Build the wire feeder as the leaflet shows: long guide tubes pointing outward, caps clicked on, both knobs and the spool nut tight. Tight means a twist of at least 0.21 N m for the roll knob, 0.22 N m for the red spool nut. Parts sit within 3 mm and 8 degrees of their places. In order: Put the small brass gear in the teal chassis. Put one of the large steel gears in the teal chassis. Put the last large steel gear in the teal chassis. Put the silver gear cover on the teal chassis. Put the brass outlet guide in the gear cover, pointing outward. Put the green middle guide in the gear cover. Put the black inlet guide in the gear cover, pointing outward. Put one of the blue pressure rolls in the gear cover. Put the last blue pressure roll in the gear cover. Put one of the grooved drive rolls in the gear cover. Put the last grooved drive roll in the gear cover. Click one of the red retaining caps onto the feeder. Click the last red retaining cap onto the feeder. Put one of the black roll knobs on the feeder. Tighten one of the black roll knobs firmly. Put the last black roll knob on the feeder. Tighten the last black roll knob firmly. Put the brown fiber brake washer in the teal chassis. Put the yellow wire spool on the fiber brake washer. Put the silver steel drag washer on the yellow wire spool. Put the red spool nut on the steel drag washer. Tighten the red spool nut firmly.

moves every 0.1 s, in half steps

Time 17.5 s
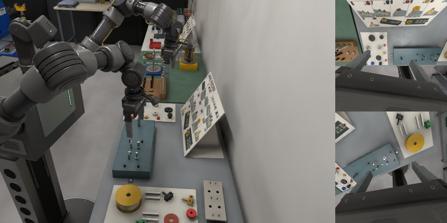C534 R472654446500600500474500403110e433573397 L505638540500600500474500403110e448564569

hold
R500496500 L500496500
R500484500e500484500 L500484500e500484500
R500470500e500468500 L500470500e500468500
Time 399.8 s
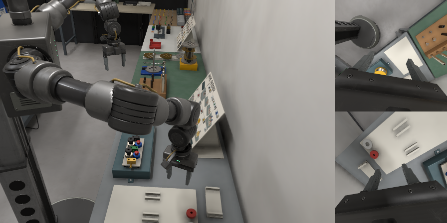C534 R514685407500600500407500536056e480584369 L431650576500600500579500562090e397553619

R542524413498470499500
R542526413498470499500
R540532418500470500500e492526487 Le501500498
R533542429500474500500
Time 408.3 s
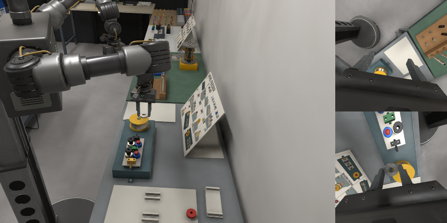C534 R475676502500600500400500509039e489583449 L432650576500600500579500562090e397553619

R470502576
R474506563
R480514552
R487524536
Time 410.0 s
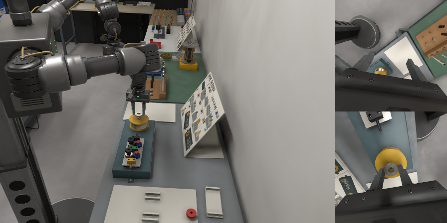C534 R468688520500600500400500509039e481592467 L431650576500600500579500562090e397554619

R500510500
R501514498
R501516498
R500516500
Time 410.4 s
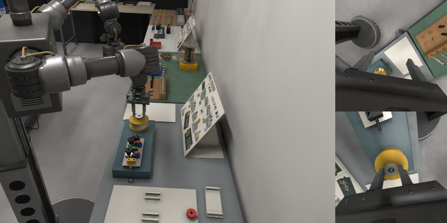C534 R468691520500600500400500509039e480594467 L431650576500600500579500562090e397553619

R498514499
R500510500
R500508500
R500506500
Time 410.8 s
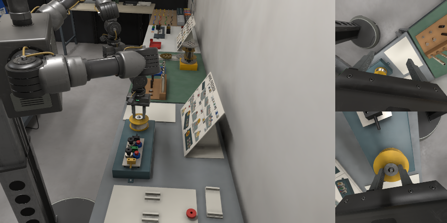C534 R468693520500600500400500509039e480596467 L431650576500600500579500562090e397553619

R500506500
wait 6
R501502498
hold
R501502498500500500515
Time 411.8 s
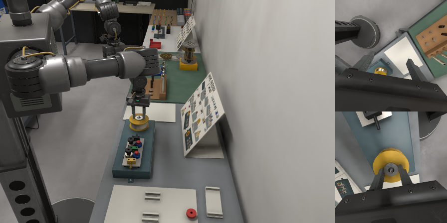C534 R468694520500600500400500509039e480596467 L431650576500600500579500562090e397553619

hold
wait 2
R500500500
hold
hold
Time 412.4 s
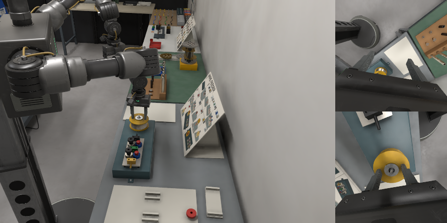C534 R468694520500600500400500509054e480596467 L431650576500600500579500562090e397553619

hold
R500490500
R500476500
R500464500
R501454498
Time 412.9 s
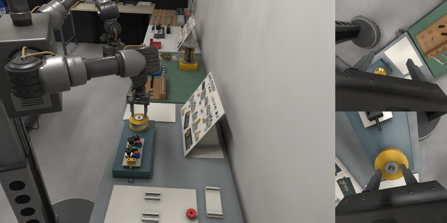C534 R468690520500600500400500509054e481593467 L432650576500600500579500562090e397553619

R504442487
R511436470500498500500
R524454443
R536476417500496500500
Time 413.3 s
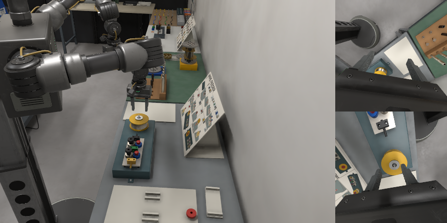C534 R470678513501600500400500508054e484585459 L431651577500600500579500562090e397554619

R542492404
R543498402499496502500e530486411
R542500404
R542500404498496499500
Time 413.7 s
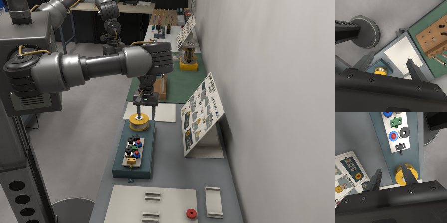C534 R480677493500600501400500506054e491581439 L432650576500600500579500562090e398553619

R542500404
R545496403500498500500
R542498404500496500500
R541500402
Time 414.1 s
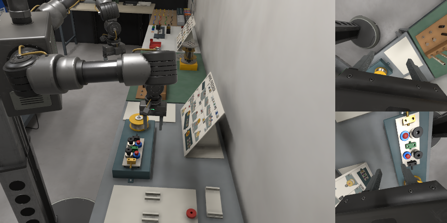C534 R489677473500600501400500503054e493581418 L431650576500600500579500562090e398553619

R542500404
R542500406500496500500e488492412
R544504405
R541508408500496500500
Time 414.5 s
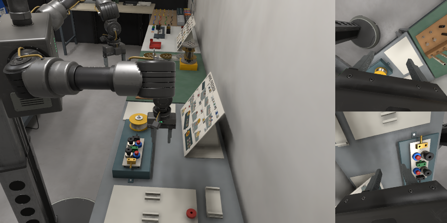C534 R498677452500600501400500500054e491580398 L431651576500600500579500562090e397554619

R545514409498496499500
R547522410498496499500
R547524410500496500500
R546524412500496500500e481508448
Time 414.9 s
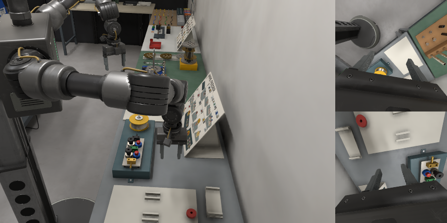C534 R507681432500600500400500497054e487582383 L432650576500600500579500562090e397553619

R547524410500496500500
R548524412500496500500
R548526412498496499500
R548528414498496499500e487528469
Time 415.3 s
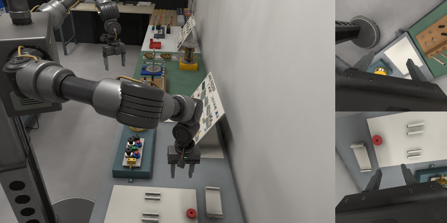C534 R517687413500600500400500494054e483585375 L431650576500600500579500562090e397553619

R545536418501496498500
R538548424501496498500
R527560448
R515570473
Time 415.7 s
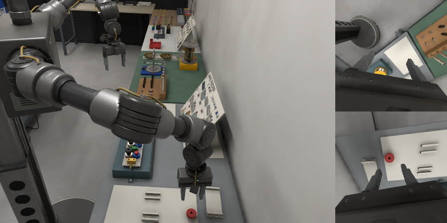C534 R526697398500600500400500491054e482592372 L431650576500600500579500562090e397553619

R507566492
R503556499
R500544500
R498536499
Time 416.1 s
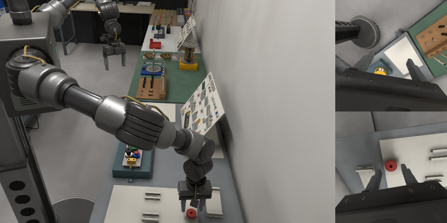C534 R527709396500600500400500491054e483600375 L432651576500600500579500562090e397553619

R498528499
R500522500
R499518502
R499514502
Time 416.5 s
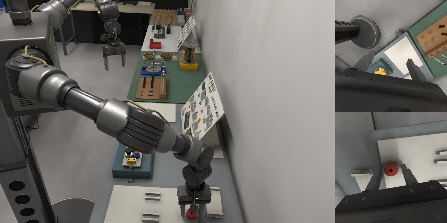C534 R526714396500600500400500491054e483604377 L432650576500600500579500562090e397553619

hold
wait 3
R500500500
hold
hold
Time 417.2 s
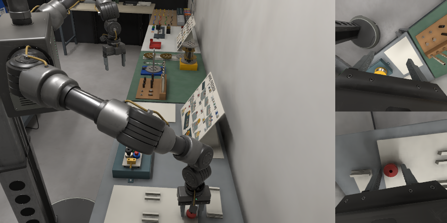C534 R526715397501600500400501491054e483605377 L432650576500600500579500562090e397553619

R500500500500500500496
hold
hold
R500500500500500500496
hold
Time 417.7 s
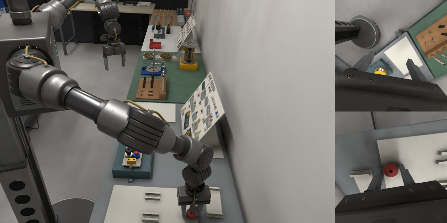C534 R526715397501600500400501491046e483605377 L431650576500600500579500562090e397553619

R500500500500500500496
hold
R498500499500500500496
hold
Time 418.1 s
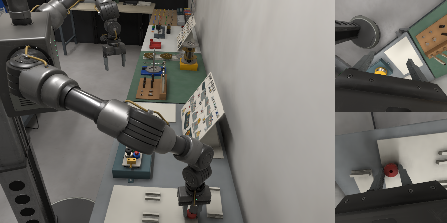C534 R526715397501600500400501491038e483605377 L431650576500600500579500562090e397553619

R500498500500500500496
hold
hold
hold
R500500500500500500496
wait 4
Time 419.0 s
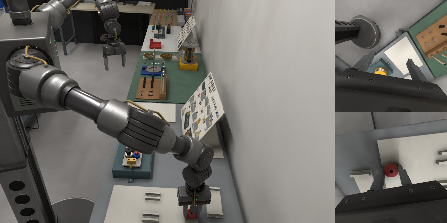C534 R526715396500600500400500491037e483605378 L432650576500600500579500562090e397553619

R500492500
R499482502
R499474502
R500466500
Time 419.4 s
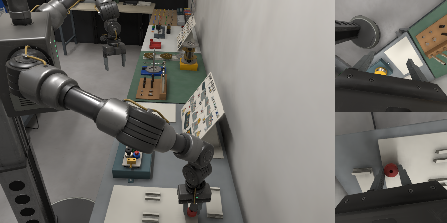C534 R526712397501600500400501491037e483603376 L432650576500600500579500562090e397553619

R498454499
R497442501
R495426511499496502500
R487416521499494502500
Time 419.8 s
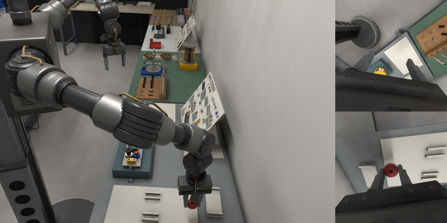C534 R526700397501600500400501490037e482595372 L432650576500600500579500562090e397553619

R476424545499488502500
R465444566500482500500
R459458579500478500500
R455466582499476502500e514472529
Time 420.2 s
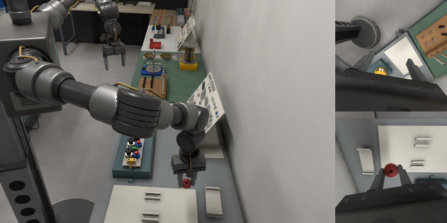C534 R519687410501600500402501479037e482587372 L431650576500600500579500562090e397553619

R454470586499476502500
R454470586499476502500
R452470586502476501500
R452470586502476501500
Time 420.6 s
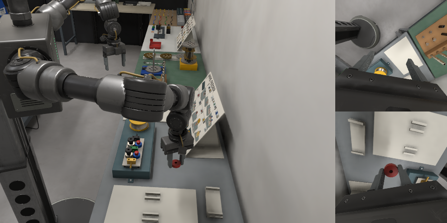C534 R511681426500600500407500464037e485582380 L432650576500600500579500562090e397554619

R452472586500476500500
R452476586499476502500
R454480588499472502500
R456484589500468500500e519482579
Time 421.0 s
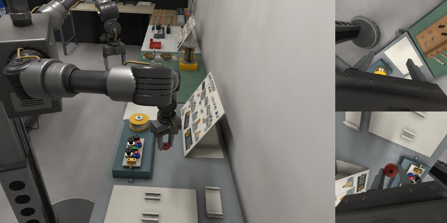C534 R500675447500600500417500445037e490579393 L431650576500600500579500562090e397554619

R458490587500466500500
R461498584500466500500
R462502580499464502500
R466500582502464501500
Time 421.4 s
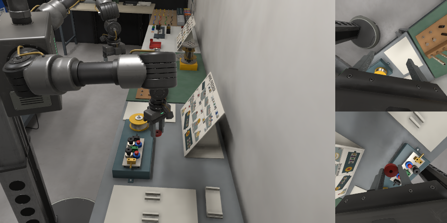C534 R491674465500600499434500425037e493577412 L431651576500600500579500562090e398553619

R466500582502464501500
R464502583500464500500
R462500582500464500500
R464500583500464500500e487494588
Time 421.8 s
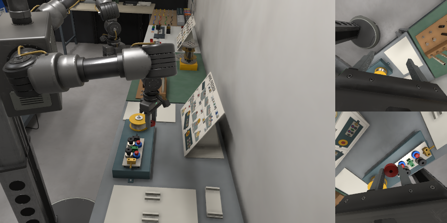C534 R484674483500600500456500410037e492578430 L432650576500600500579500562090e398553619

R462500582500464500500
R462498580502466501500
R462498582502464501500
R465500579500464500500
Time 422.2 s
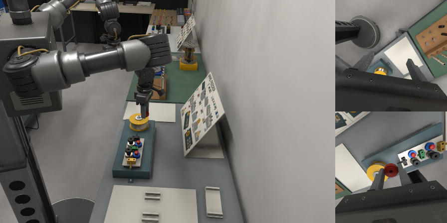C534 R477674498500600500478500403037e488577448 L431650576500600500579500562090e397553619

R467500573500468500500
R469502566500472500500
R476510555501476498500
R479516546503480499500
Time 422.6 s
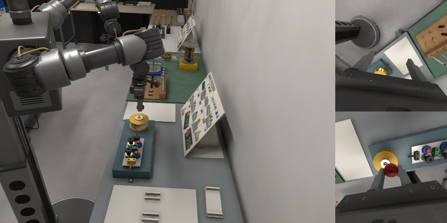C534 R470675514500600499501499400037e482578463 L431650576500600500579500562090e397553619

R486524531502486501500
R492530518500490500500
R496528507
R497526501
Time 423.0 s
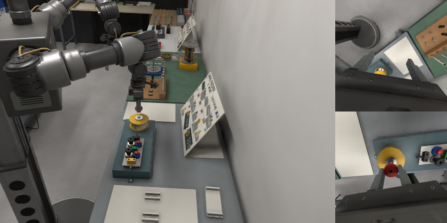C534 R468680520500600500511500401037e479582468 L431650576500600500579500562090e397553619

R501522498
R500516500
R500514500
R500510500
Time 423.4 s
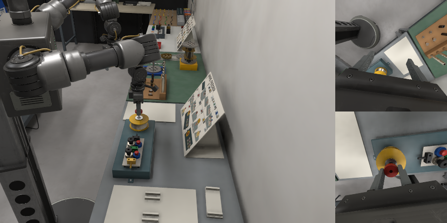C534 R468685520500600500511500401037e479585469 L431650576500600500579500562090e397553619

R500506500
hold
hold
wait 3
R498502499
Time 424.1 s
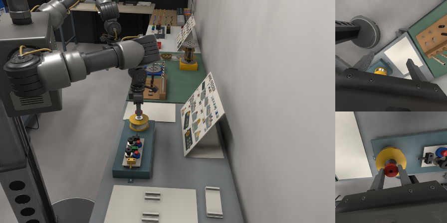C534 R468686520500600500511500401037e479586469 L431650576500600500579500562090e397553619

R498506499
R498508499
R500510500
R500510500
